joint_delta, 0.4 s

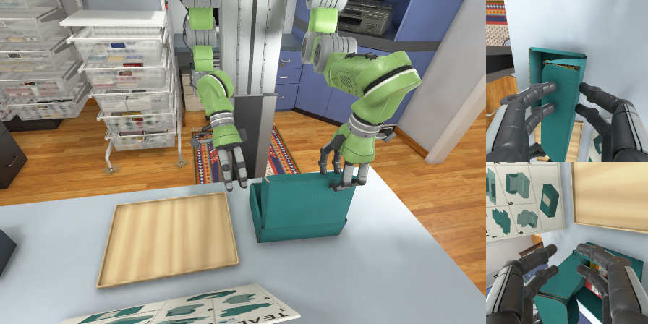R joints -3 -30 42 106 30 -85 -153, 532 -151 1053, 71 13 -69, -70 4 -71, 28, tips 19 -22 146, 18 22 146, -18 22 147, -18 -22 146. L joints -12 21 66 19 60 -146 -106, 580 85 1095, -9 -1 -100, 99 6 -9, 30, tips 18 24 146, 18 -23 145, -18 -26 146, -18 20 145. Torso joints 831. Base. Camera 955 -227 1500, -74 16 -65, 17 98 5

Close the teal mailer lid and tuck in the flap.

R610608592327705228548501t500499500i500501500m500500499r500500500 L500493504503498500501483t500496499i500504499m500508499r500496500 B500500500
